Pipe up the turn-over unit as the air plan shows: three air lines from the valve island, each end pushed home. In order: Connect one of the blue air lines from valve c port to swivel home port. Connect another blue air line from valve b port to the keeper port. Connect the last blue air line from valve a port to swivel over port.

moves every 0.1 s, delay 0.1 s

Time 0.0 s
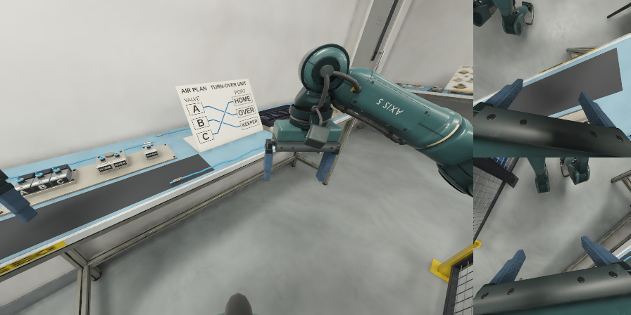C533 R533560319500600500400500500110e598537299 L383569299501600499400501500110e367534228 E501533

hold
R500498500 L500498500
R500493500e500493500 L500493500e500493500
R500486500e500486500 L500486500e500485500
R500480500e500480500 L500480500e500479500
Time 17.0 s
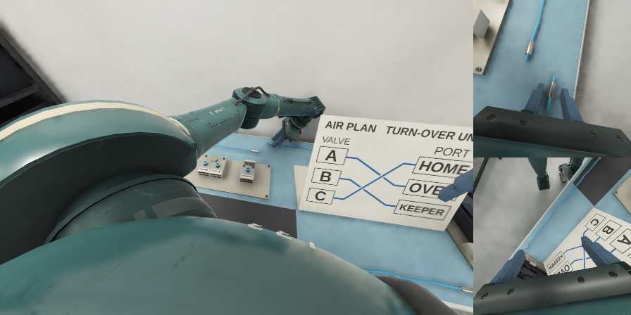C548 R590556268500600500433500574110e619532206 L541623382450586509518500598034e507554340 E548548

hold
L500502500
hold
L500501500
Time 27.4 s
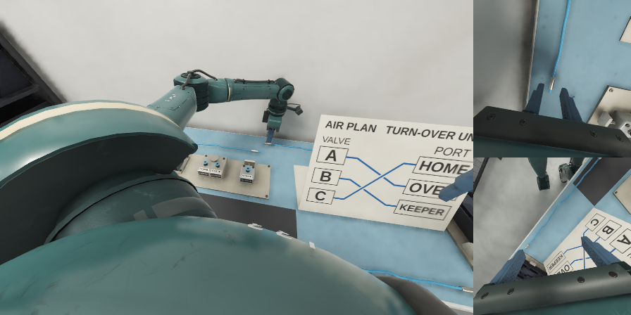C548 R590555268500600500433500574110e619532206 L536617382496600501481500402032e471550352 E548548

hold
hold
L500506500
L501511500
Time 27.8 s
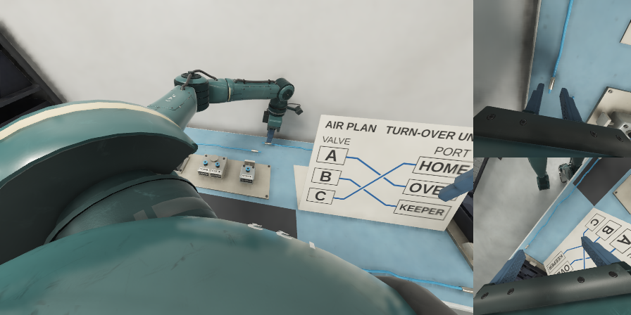C548 R590555268500600500433500574110e619532206 L536617382496600501482500402032e471550352 E548548

L501512500
L500510500
L499511500
L499511501
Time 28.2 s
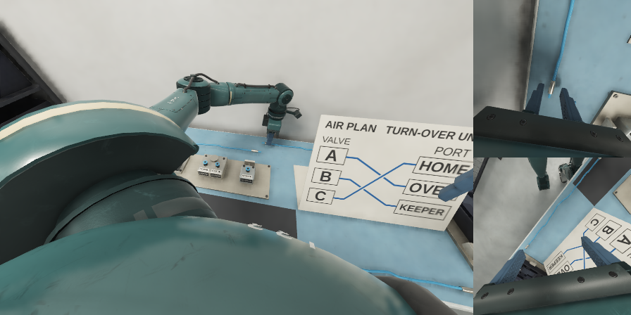C548 R590556268500600500433500574110e619532206 L537621382496600501482500402032e472552352 E548548

hold
L500502500
hold
hold
hold
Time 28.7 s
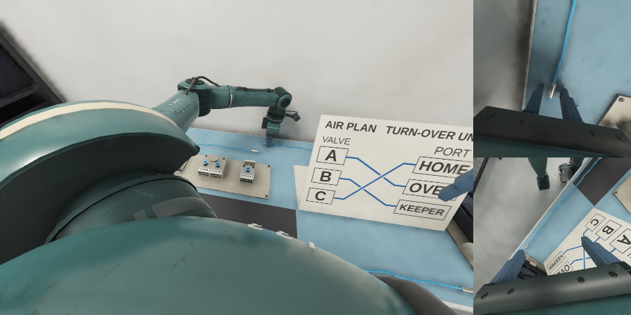C548 R590556268500600500433500574110e619532206 L536624382496600501482500402032e472554352 E548548

L500501500
L499502500
L499502501
L499502501
L500502500
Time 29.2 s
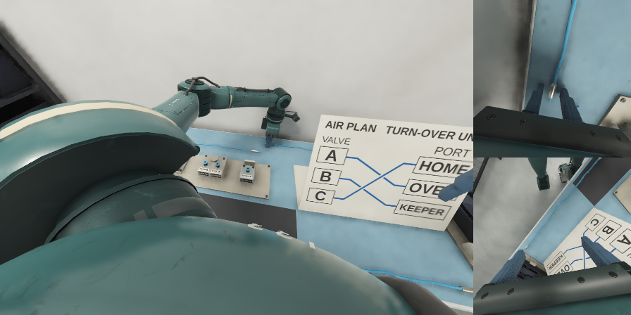C548 R590555268500600500433500574110e619532206 L536625383496600501482500402032e472554352 E548548

L500502499
hold
L500501500
L500502500
L500503501
L500500500
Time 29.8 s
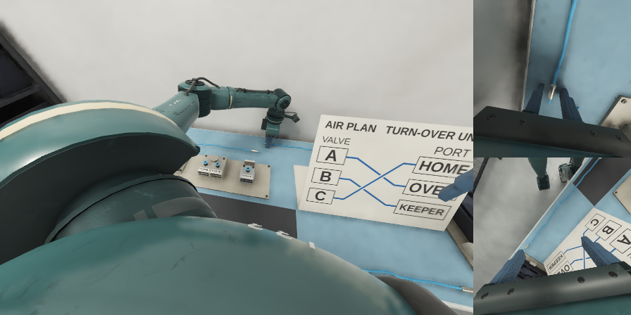C548 R590555268500600500433500574110e619532206 L536626382496600501482500402032e472554352 E548548

hold
hold
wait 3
L500500500500500500468
hold
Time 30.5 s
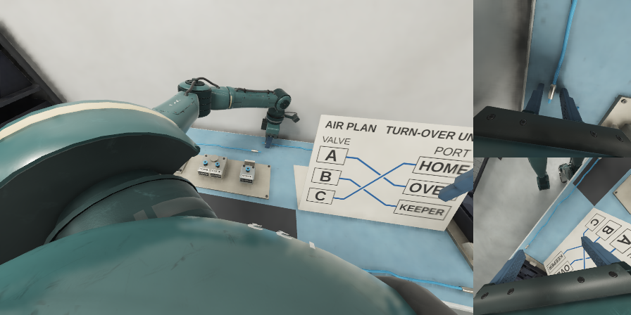C548 R590555268500600500433500574110e619532206 L536626382496600501482500402032e472554351 E548548

hold
hold
hold
hold
